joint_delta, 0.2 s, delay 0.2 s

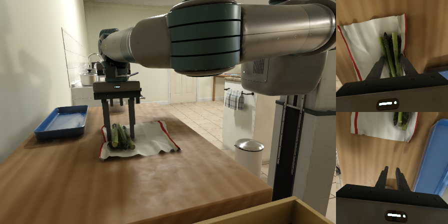R joints 88 24 -85 85 -92 95 -40, 671 -105 70, 0 -1 -100, 98 19 0, 28. L joints 83 32 -84 97 84 -93 -16, 626 149 18, 0 0 -100, 99 16 0, 58. Torso joints 681. Base. Camera 539 742 235, -10 -96 -24, -99 11 -2

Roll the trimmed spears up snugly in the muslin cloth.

L500498501491502499493496
